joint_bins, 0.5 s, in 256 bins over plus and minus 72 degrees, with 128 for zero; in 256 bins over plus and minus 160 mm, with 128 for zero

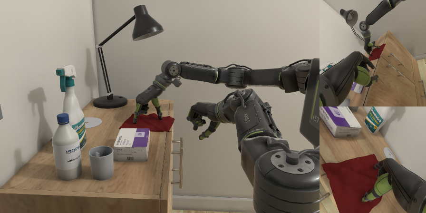R joints 70 54 -60 79 77 -63 -7, 606 -332 13, 3 -4 -100, 90 44 1, 67, tips 15 -12 123, 15 96 126, 7 43 75, -10 40 66, -21 39 59. L joints 82 28 -85 124 36 -52 48, 416 -91 71, 34 -29 -89, -42 80 -42, 12, tips 15 -28 124, 15 -66 125, 6 -43 74, -10 -41 66, -21 -39 60. Torso joints 207. Camera 484 678 405, 6 -95 -32, -100 -7 0

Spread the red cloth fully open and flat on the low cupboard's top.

130 121 129 117 135 126 109 180 128 128 128 128 129 128 128 128 128 128 128 128 128 128 128 128 128 128 128 128 128 128 32 128 128 128 128 128 128 128 128 128 128 128 128 128 128 128 128
